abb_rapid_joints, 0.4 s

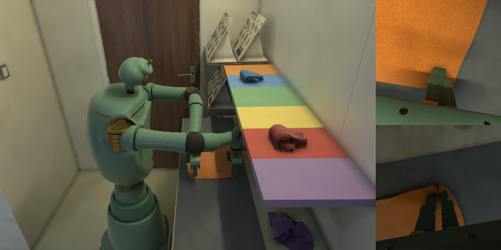R joints 101 15 -112 67 124 -84 71, 586 -110 868, 0 0 -100, 5 -100 0, 10. L joints 104 -12 -112 84 120 -79 120, 386 -120 868, 0 0 -100, 5 -100 0, 0. Torso joints 291. Base. Camera 403 -1224 1767, -4 87 -49, 100 2 -3
T_ROB_R: MoveAbsJ [100.6,15.4,-111.9,66.7,124.0,-84.0,70.8], vmax, fine, tool0;
T_ROB_R: g_MoveTo 10.0;
T_ROB_L: MoveAbsJ [104.2,-12.3,-112.5,84.5,119.8,-79.2,119.9], vmax, fine, tool0;
T_ROB_L: g_MoveTo 0.0;
Set_torso [290.6];
Set_base [0.0,0.0,0.0];

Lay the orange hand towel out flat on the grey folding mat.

T_ROB_R: MoveAbsJ [100.1,16.4,-111.6,66.5,124.2,-84.0,69.6], vmax, fine, tool0;
T_ROB_R: g_MoveTo 33.0;
T_ROB_L: MoveAbsJ [104.2,-12.7,-112.2,83.6,120.9,-79.9,119.5], vmax, fine, tool0;
T_ROB_L: g_MoveTo 12.0;
Set_base [0.0,-0.2,0.0];
